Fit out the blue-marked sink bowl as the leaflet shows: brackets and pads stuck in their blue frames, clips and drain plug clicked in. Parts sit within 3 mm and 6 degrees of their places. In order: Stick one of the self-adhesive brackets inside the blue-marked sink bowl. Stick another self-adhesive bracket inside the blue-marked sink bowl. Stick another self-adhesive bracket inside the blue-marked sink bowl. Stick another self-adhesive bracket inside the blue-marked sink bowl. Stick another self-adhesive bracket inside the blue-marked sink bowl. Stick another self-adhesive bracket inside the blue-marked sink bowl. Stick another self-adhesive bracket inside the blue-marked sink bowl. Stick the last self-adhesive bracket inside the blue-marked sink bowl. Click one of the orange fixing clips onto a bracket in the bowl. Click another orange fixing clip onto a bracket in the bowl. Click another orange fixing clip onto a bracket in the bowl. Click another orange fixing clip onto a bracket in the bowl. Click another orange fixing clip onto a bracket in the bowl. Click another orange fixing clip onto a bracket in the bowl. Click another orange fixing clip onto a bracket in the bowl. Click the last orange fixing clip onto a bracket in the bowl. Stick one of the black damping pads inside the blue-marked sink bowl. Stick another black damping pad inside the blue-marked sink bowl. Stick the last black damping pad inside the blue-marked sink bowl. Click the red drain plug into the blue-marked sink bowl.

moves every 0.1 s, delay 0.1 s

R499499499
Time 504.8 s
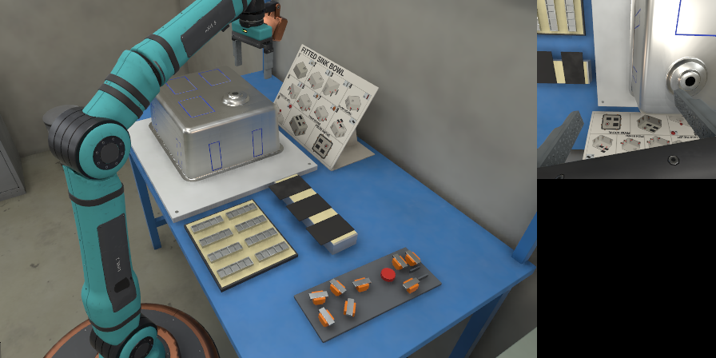C539 R487617517500600500430500571110

B500503500
B501509500
B503519500
R499499500 B505530500
B506540500
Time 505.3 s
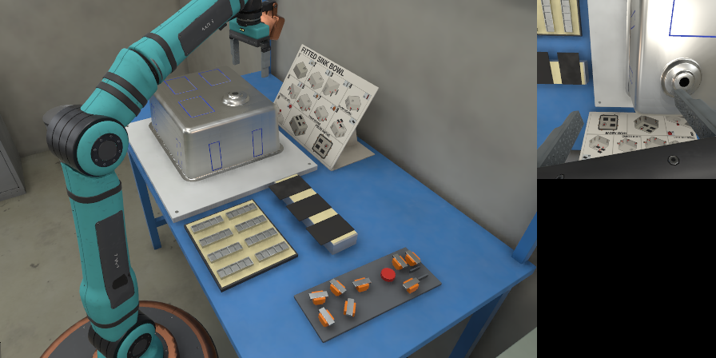C539 R482617524500600500430500571110

B507549500
B508556500
B509563500
B509568500
B510571500
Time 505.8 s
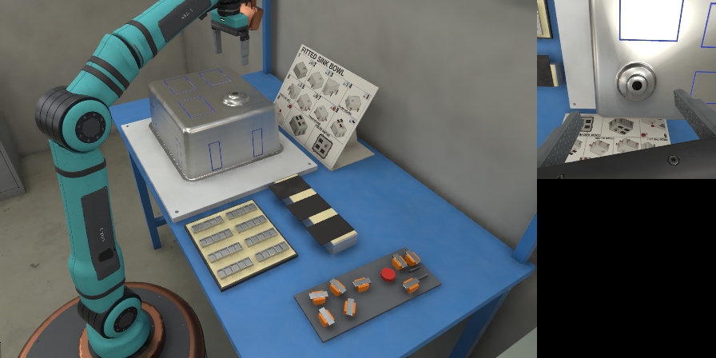C539 R464617548500600500430500571110

B510573500
B511574500
B511573500
B510571500
B509567500
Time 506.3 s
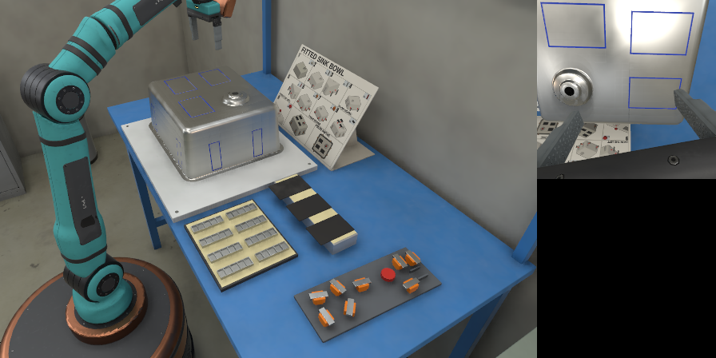C539 R442617578500600500430500571110

B509562500
B508554500
B507547500
B505538500
B504529500
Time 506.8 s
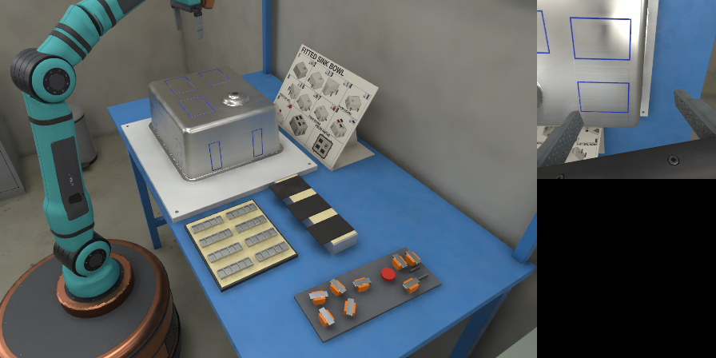C539 R427617598500600500430500571110

B503518500
hold
hold
hold
hold
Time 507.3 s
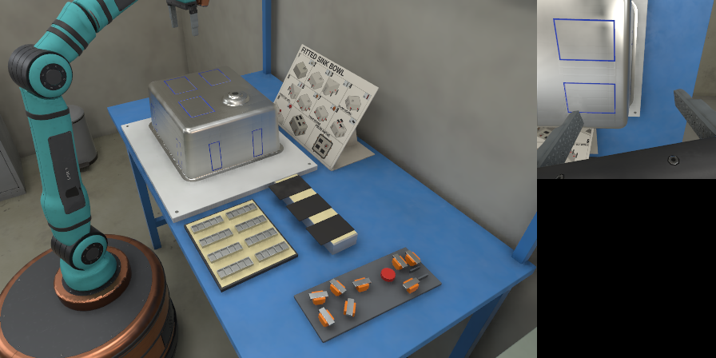C539 R426617600500600500430500571110

hold
hold
hold
R502501492500500500460
R506505484499501501460
R511509471499502501460
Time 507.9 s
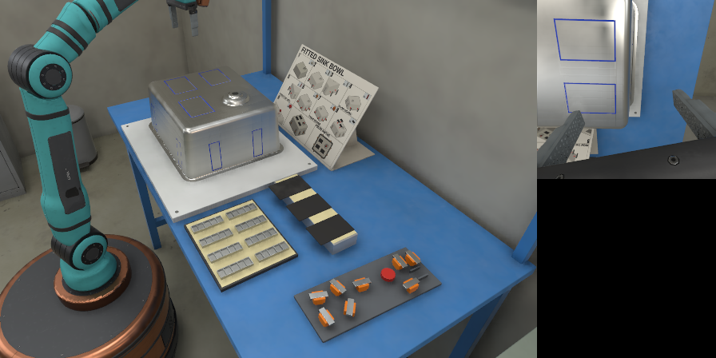C539 R427618597499600499430500572074

R516513461498502502460
R521516450498502502475
R523517444498503502500
R525518441498503502500
R525518440497504502500
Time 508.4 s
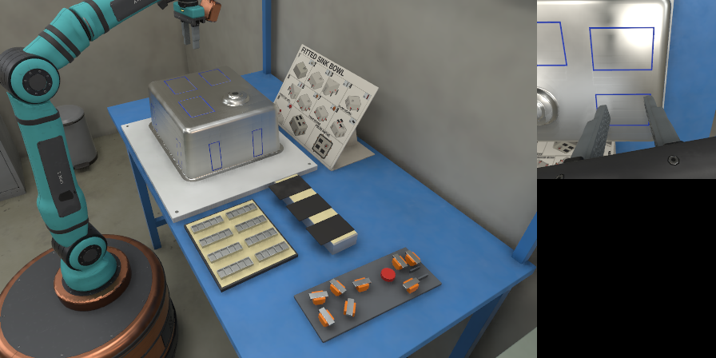C539 R437626574496600497433499574042

R525519440497504503500
R524520441497504503500
R524519440497504503500
R525518440497504502500
R525516441496504503500
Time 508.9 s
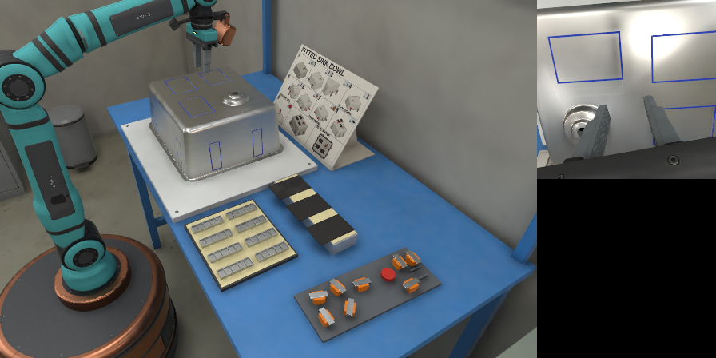C539 R449635548490599493438499579042

R525516442496504503500
R524516442496504504500
R524516441496503504500
R523517441496503504500
R522518443496503504500
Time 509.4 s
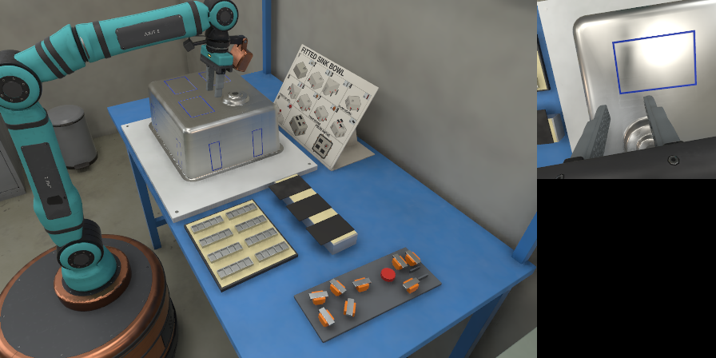C539 R460643522483598489443499582042

R522520443496503505500
R522521442495503505500
R523523441495502506500
R523525441495502506500
R522525442495502506500
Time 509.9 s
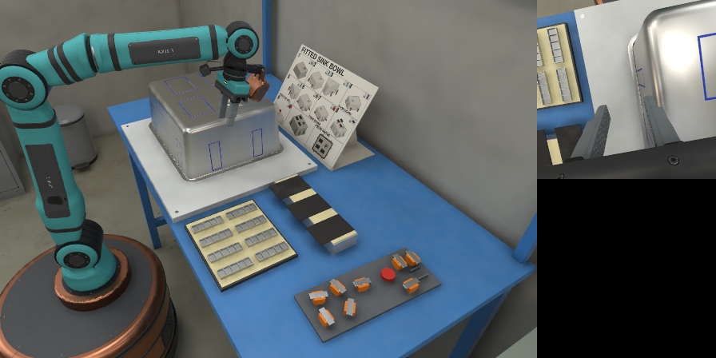C539 R469652499475596485446499584042

R522525443495502506500
R521524444495501506500
R522524444495501507500
R522524443495501507500
R522525442495501507500
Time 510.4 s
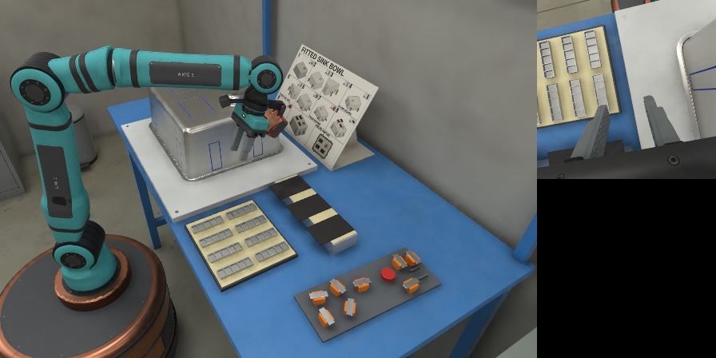C539 R479664474464591480449499586042

R522525442495500506500
R521525443495500506500
R521525445495500506500
R519527447495500506500
R516530452496500505500
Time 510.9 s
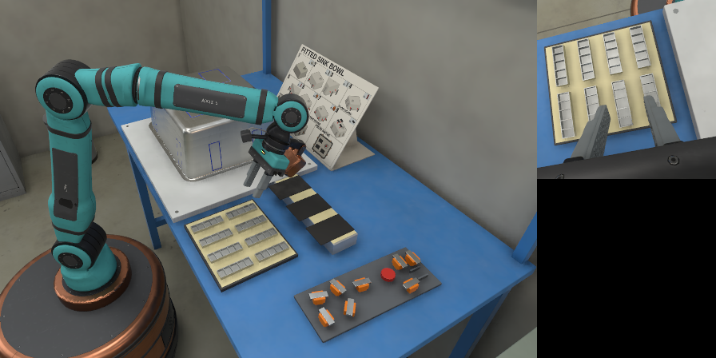C539 R490677446455585474450499586042

R512533458497500504500
R507533470498500503500
R503530480
R499522490
R498514495
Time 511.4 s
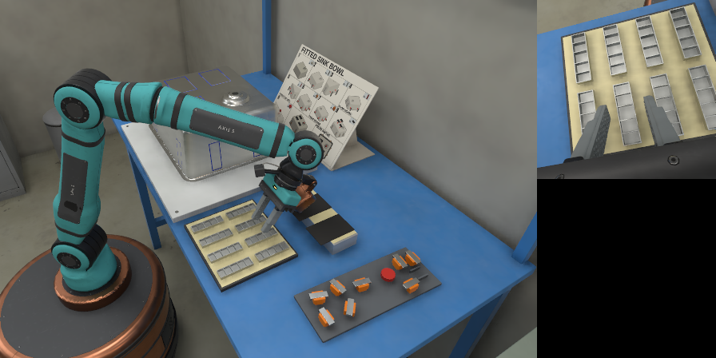C539 R492691435451583473450499587042

R498507498
hold
R499499500499500500500
hold
hold
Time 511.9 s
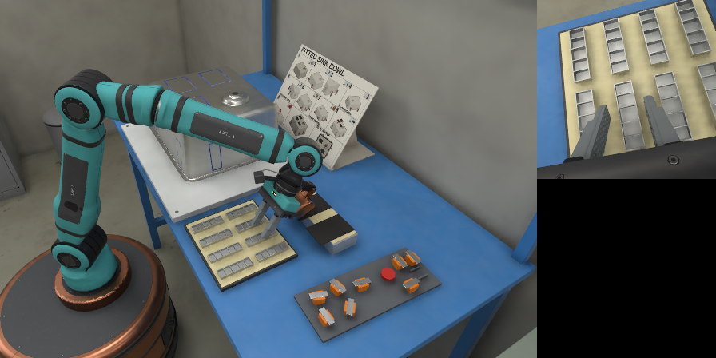C539 R492692435451583472450500587042

hold
hold
R498498500
R497497500
hold
R498498500
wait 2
R501504500
R502509499
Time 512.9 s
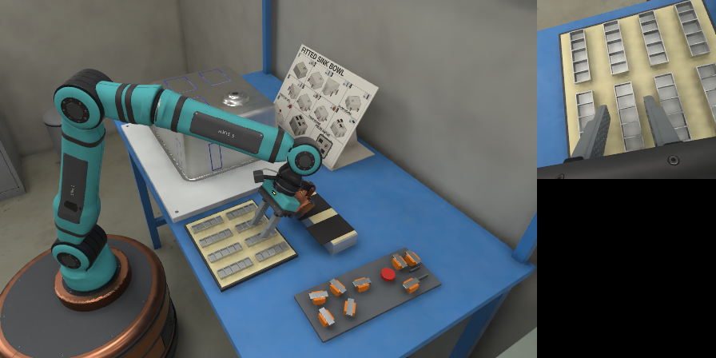C539 R492692435451583472450500587042

R502512499
R500512500
R500513500
R500512499499500502500
hold
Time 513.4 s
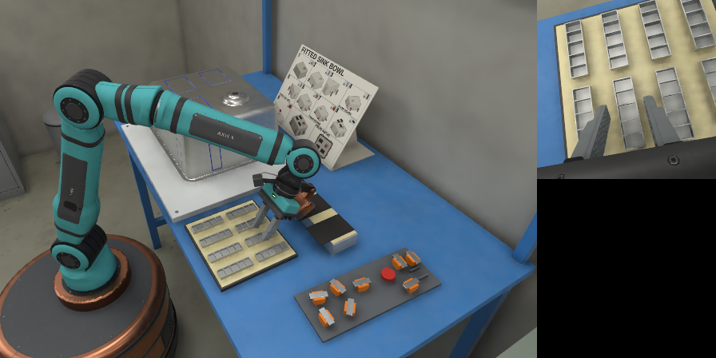C539 R493695435455585474450500586042

R499508499497500505460
R498507499497501506460
R498507499496501506470
hold
R498506499
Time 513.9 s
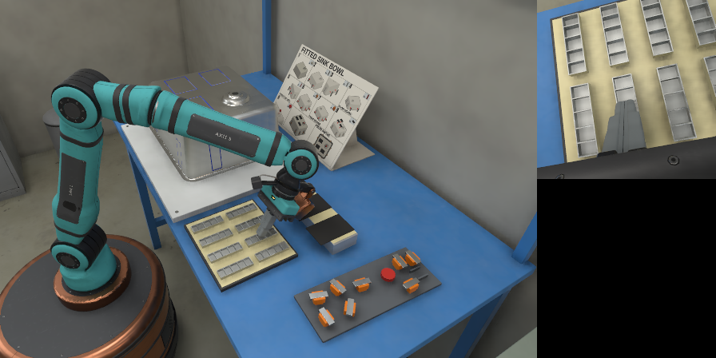C539 R493696435457587474449500586000

R498503499
R497499499
R498494499
R498490499
R499488499
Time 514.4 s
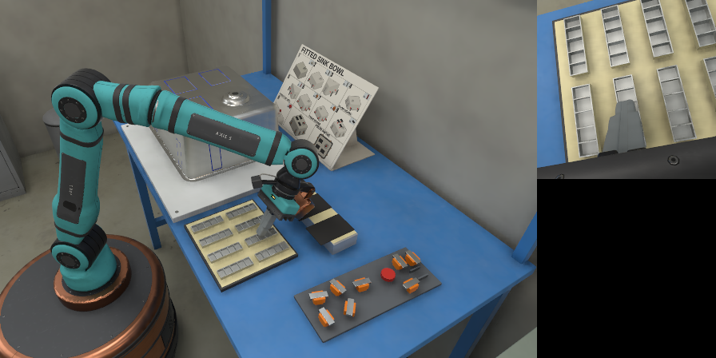C539 R493694435455585473449500586000

R498488499
hold
hold
R498497500
hold
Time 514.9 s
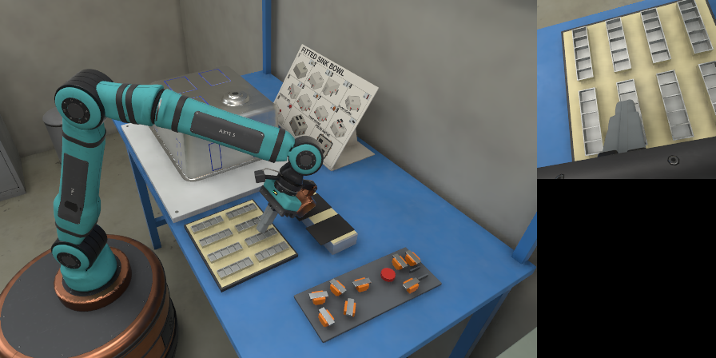C539 R493691435452583472450500586000

hold
hold
R498504501500500500540
R498508502500500500540
R498508502501500500534
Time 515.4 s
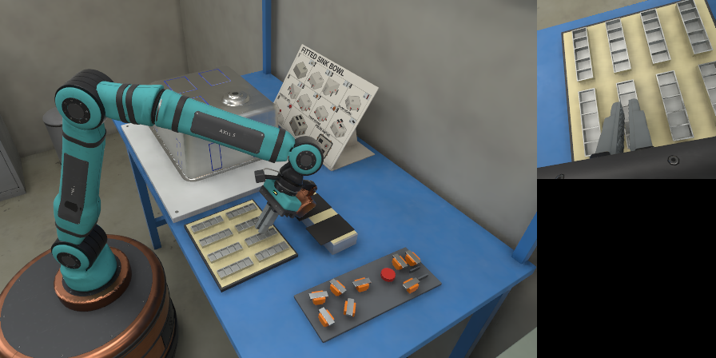C539 R493692435452583472450500586029

hold
R498501500
hold
hold
R499504500
R499508500499500502500
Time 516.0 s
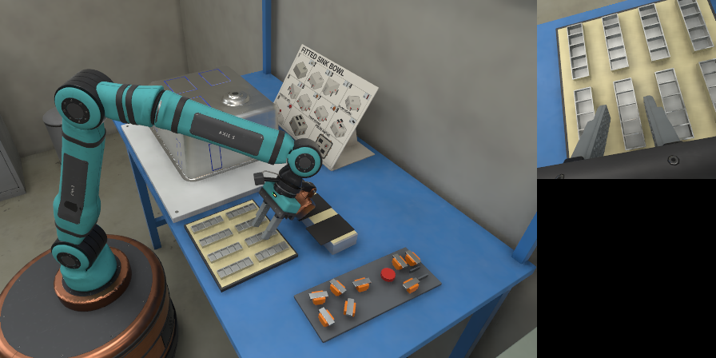C539 R493693435453584473450500587042

R499511500
R498512500
R498512499
R498512499
hold
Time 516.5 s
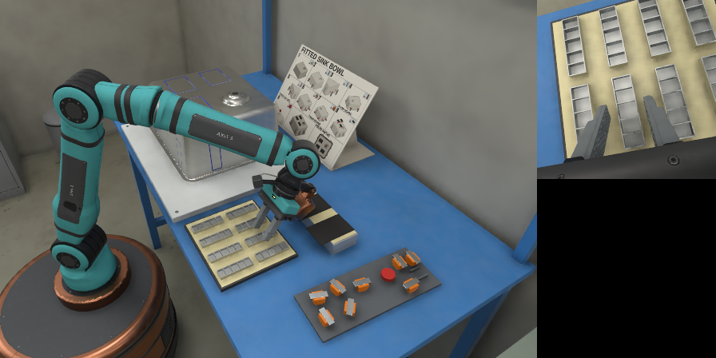C539 R493695435456586475450500587042

R497509499496500506460
R497508499496500507460
R496507499496500507461
hold
hold
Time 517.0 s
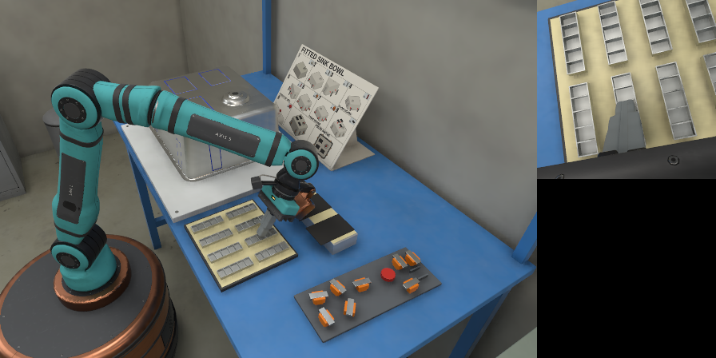C539 R493696435457587475450500587000

R497504499
R497500500
R498495500
R498491500
R498489500
R498489501
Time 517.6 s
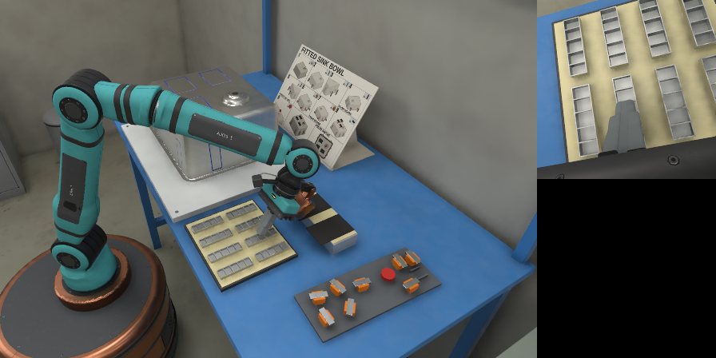C539 R493694435454585473450500587000

R497491500
hold
hold
hold
hold
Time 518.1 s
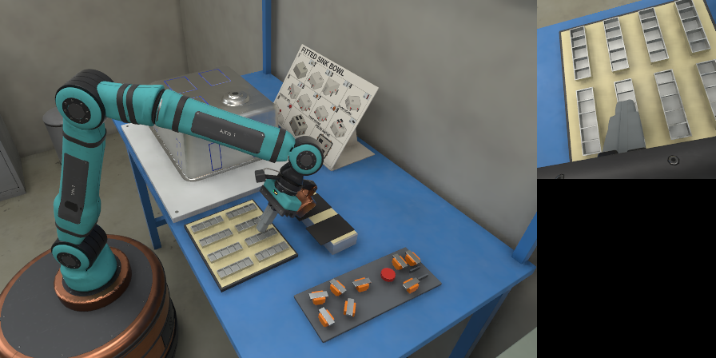C539 R493691435452583472450500587000

R499502500500500500540
R498506499500500500540
R498506499500500500536
hold
R498501499
hold
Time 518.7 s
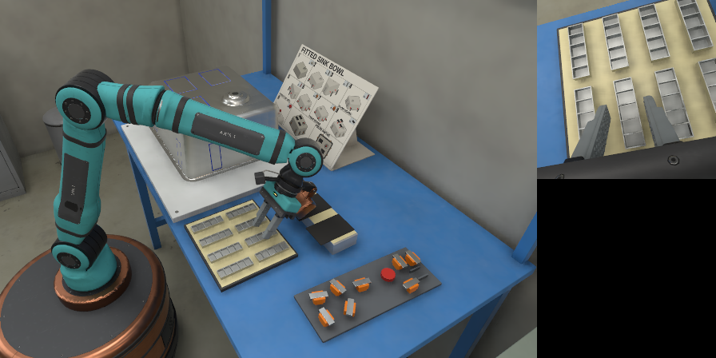C539 R493693435452584473450500587041

hold
R498504499499500502500
R498508499
R498511499
R497513499
R497513498
